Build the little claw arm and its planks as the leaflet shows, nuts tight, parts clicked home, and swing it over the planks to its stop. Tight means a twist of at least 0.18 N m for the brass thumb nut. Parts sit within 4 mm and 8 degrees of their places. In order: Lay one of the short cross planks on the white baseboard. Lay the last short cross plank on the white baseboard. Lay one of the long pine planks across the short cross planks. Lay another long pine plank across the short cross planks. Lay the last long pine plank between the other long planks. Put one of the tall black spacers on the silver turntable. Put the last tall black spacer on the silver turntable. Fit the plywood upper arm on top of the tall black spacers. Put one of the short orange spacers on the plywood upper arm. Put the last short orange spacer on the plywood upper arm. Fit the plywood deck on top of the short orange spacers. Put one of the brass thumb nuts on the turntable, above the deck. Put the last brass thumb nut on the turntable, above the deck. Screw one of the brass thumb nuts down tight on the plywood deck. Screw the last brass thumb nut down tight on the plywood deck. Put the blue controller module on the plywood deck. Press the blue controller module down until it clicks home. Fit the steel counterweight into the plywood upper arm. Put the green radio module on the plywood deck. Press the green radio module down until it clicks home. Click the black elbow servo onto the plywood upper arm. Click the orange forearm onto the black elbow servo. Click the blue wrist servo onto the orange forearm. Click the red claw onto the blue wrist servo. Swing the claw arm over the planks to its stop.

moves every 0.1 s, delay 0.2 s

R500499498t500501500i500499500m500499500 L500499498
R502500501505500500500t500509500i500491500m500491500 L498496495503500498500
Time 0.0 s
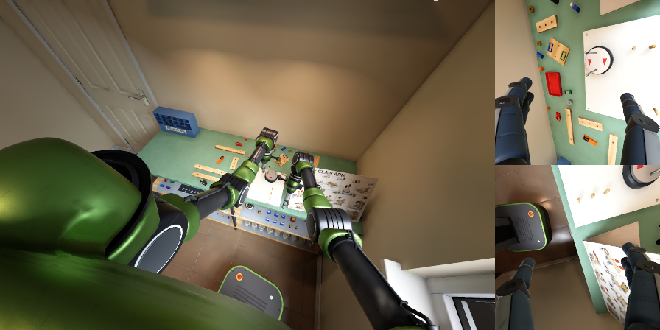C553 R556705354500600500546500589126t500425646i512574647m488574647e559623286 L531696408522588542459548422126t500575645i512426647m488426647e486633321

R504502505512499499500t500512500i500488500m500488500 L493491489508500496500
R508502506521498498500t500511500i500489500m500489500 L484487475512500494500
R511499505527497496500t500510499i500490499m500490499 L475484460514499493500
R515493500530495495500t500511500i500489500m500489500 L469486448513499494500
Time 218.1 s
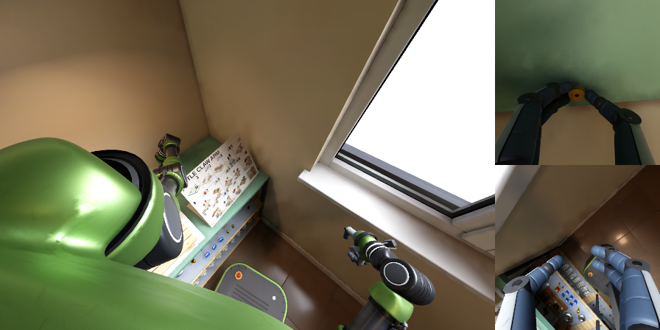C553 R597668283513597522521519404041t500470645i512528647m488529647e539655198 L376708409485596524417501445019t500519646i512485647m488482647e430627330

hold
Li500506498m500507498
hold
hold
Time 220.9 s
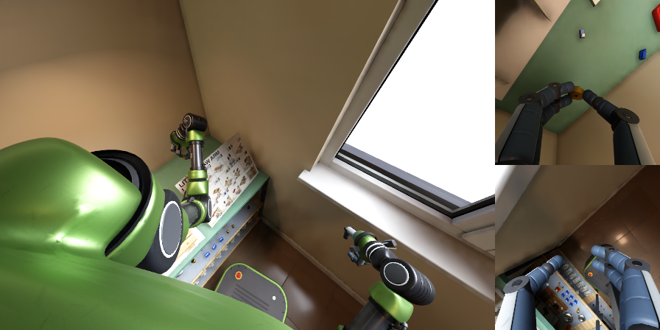C553 R596668283513597522521519404041t500470645i512528647m488529647e539655198 L419660385482598508402482504013t500516645i512487646m488485646e454650301

L506498487508505499500i500504499
L502499494504503500500t500497499
hold
hold
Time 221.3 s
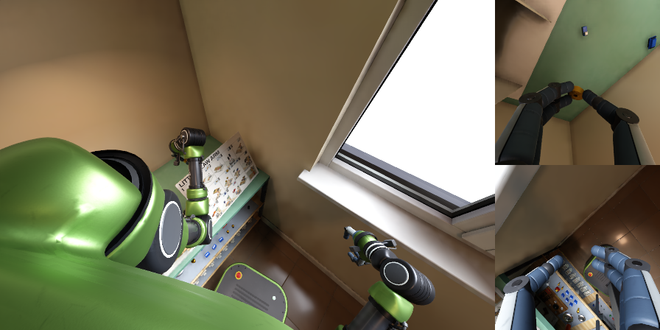C553 R597668283513597522521519404041t500470645i512528647m488529647e539655198 L422660379485596523402482511013t500516645i512486647m488485647e455654290

hold
L500499498
hold
L500499498
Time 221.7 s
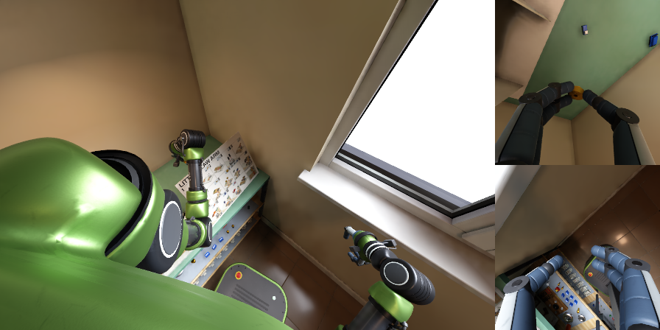C553 R597668283513597522521519404041t500470645i512528647m488529647e539655198 L422660379485596523402482512013t500516645i512486647m488485646e455654290

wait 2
B500500502
B499499510
B498497522
B497495535
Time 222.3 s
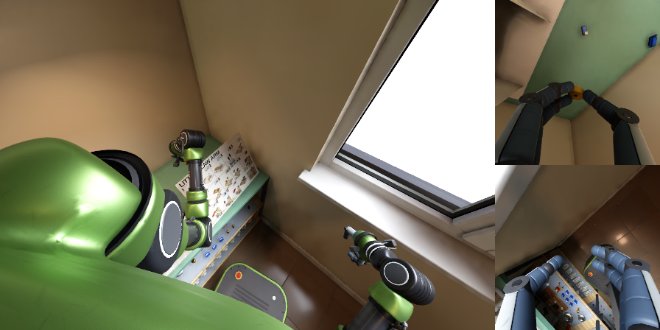C553 R596668283513597522521519404041t500470645i512528647m488529647e539655198 L422660378485596523402481512013t500516645i512486647m488485646e455654290

B496494546
L500499498 B495493555
B495492564
B494491571
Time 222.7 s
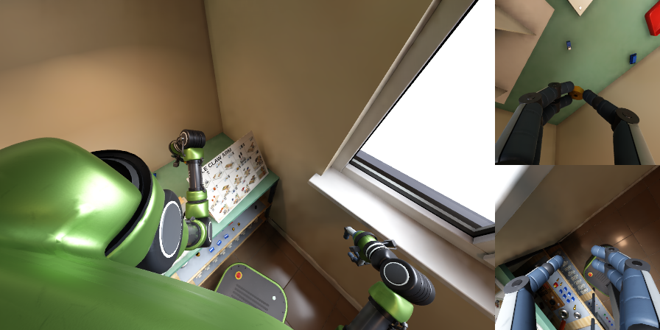C553 R596668283513597522521519404041t500470645i512528647m488529647e538655197 L422660378485596523402482512013t500516645i512486647m488485646e456654291

B494491576
B493490579
B493490581
B493490580
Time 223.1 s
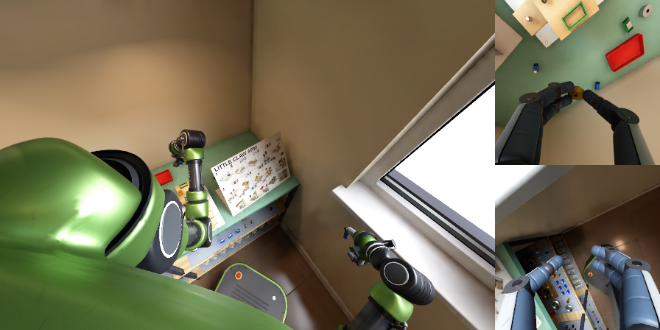C553 R597668283513597522521519404041t500470645i512528647m488529647e539655198 L422660378485596523402482512013t500516645i512486647m488485646e455654290

B494490578
B494491573
B495492567
B495493559
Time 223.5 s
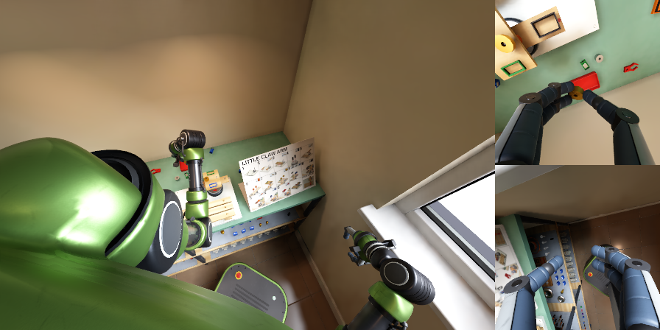C553 R597668284513597522521519404041t500470645i512528647m488529647e539655198 L422660379485596523402482512013t500516645i512486647m488485646e455654290

B496494550
Lm500505498 B496495540
B497496528
B498498516
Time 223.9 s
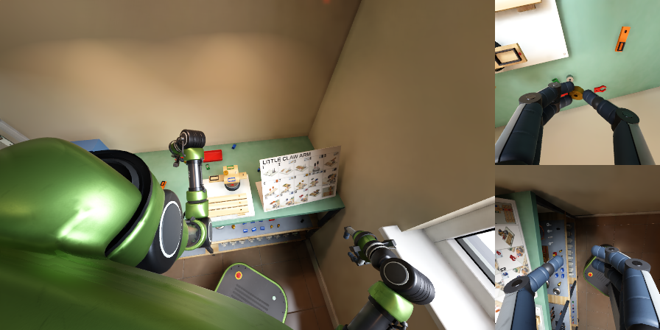C553 R597668284513597522521519404041t500470645i512528647m488529647e539655198 L422660379485596523402482512013t500516645i512486647m488485646e455654290

hold
hold
hold
hold
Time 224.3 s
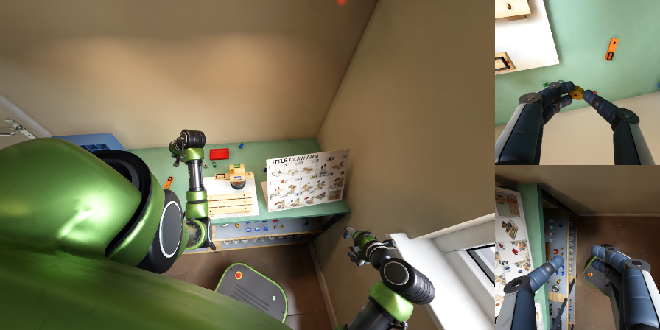C553 R597668284513597522521519404041t500470645i512528647m488529647e539655198 L422660379485596524402482512013t500516645i512487647m488485646e455654290

hold
L509499498499505500500
L519500498497511499500
L529502499495516498500
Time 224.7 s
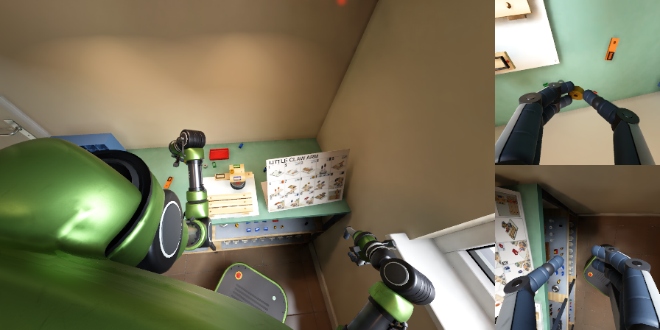C553 R597668283513597522521519404041t500470645i512528647m488529647e539655198 L422660378485596523403482513013t500516645i512487647m488485646e455654290

L535502498495519497500
L538502498495521497500
L539502498495522497500
L538502498495523497500
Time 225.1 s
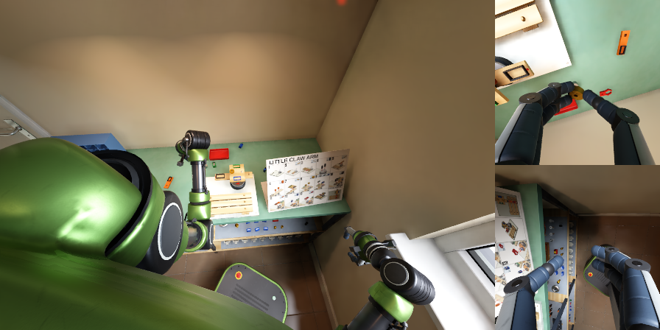C553 R597668283513597522521519404041t500470645i512528647m488529647e539655198 L434661378492598520407485534013t500516645i512487647m488485646e457655288

L538502498496523496500
L538502498496523496500
L538502498497522495500
L538502498497522495500
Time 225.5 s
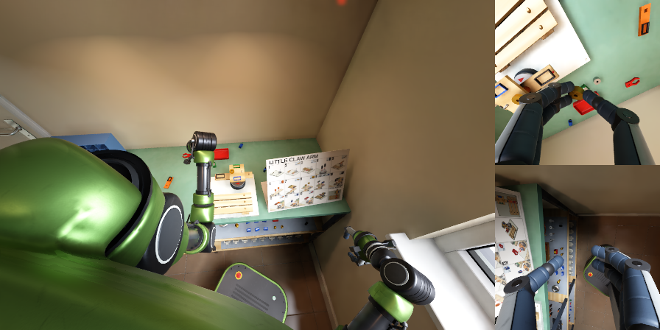C553 R597668283513597522521519404041t500470645i512528647m488529647e539655198 L447662378500599516419491559013t500516645i512487647m488485646e458655287

L539502498498522495500
L539502498499522495500
L538502498499522495500
L538502498499522494500t500496499i500504498
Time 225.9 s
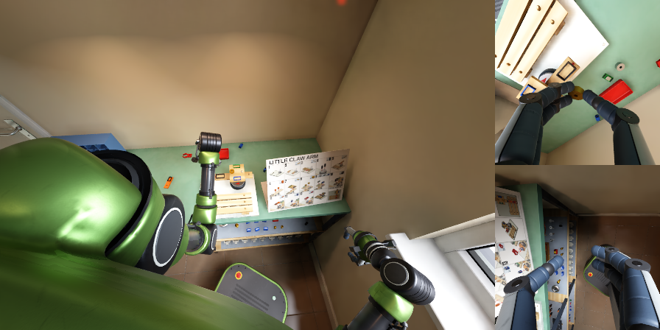C553 R596668283513597522521519404041t500470645i512528647m488529647e539655198 L461663378509599511437497578013t500516645i512487647m488485646e459655286

L538502498500523494500
L538503499500523494500
L538503498501522493500m500505498
L538504498501522493500t500495498m500506498
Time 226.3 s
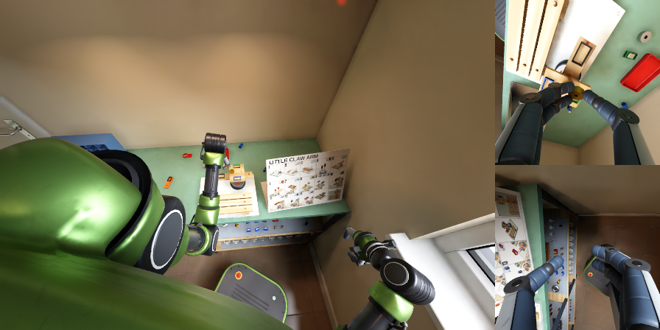C553 R596668283513597522521519404041t500470645i512528647m488529647e539655198 L473664377517598507457501590013t500516646i512487646m488486646e460655286

L537505498502521493500t500494498i500504499
L532507498502518494500
L525508498501513495500t500494498i500505498m500507497
L515507499501508497500
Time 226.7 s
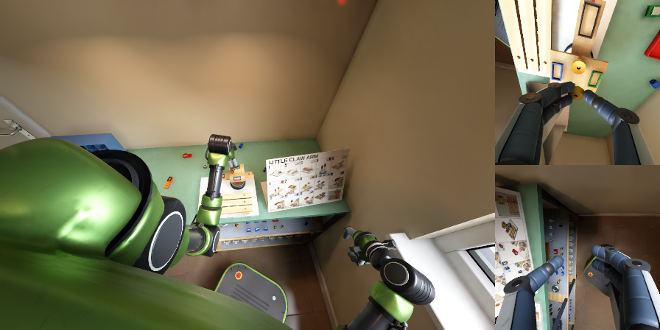C553 R596668283513597522521519404041t500470645i512528647m488529647e539655198 L487666377526597503484502599013t500516645i512487646m488486646e461655285

Lt500496499i500504499m500505498
Li500503499
hold
hold
